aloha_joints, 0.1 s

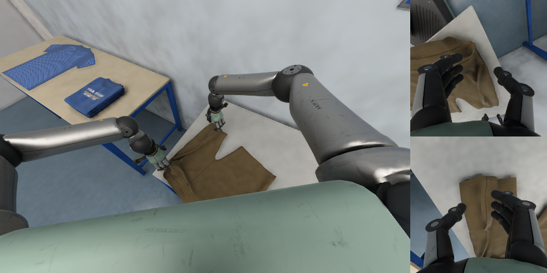R joints 83 15 -115 65 -60 0 -75, 631 -138 883, 10 -3 -99, -79 -61 -6, 47, tips 0 -33 145, 23 31 147, 0 32 147, -23 32 147. L joints 71 46 -99 115 -66 -26 -9, 431 168 896, 12 -10 -99, 95 29 9, 59, tips 0 39 145, 23 -37 147, 0 -38 147, -23 -38 147. Torso joints 858. Base. Head -8 58. Camera 125 -9 1570, 52 -7 -85, -14 -99 0
[1.234, 0.797, -1.734, 2.016, -1.144, -0.458, -0.162, 0.47, 0.000, 0.039, 0.145, 0.023, -0.037, 0.147, 0.000, -0.038, 0.147, -0.023, -0.038, 0.147, 1.456, 0.264, -2.016, 1.127, -1.055, -0.005, -1.309, 0.37, 0.000, -0.033, 0.145, 0.023, 0.031, 0.147, 0.000, 0.032, 0.147, -0.023, 0.032, 0.147, 0.858, 0.000, 0.000, 0.000, -0.141, 1.012]

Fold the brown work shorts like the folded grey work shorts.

[1.234, 0.743, -1.724, 1.963, -1.203, -0.430, -0.034, 0.47, 0.000, 0.039, 0.145, 0.023, -0.037, 0.147, 0.000, -0.038, 0.147, -0.023, -0.038, 0.147, 1.445, 0.241, -2.017, 1.069, -1.067, 0.038, -1.329, 0.38, 0.000, -0.034, 0.145, 0.023, 0.031, 0.147, 0.000, 0.031, 0.147, -0.023, 0.032, 0.147, 0.858, 0.000, 0.000, 0.000, -0.141, 1.012]
